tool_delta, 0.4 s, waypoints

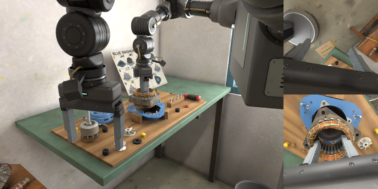R 8 298 914, 0 100 0, 25 0 -97, 52. L -99 226 385, 1 100 0, -96 0 28, 96. Base. Camera 430, 0 32 95, 100 1 0

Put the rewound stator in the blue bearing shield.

R519501513501499499512 L500499500500500500500 B500500500
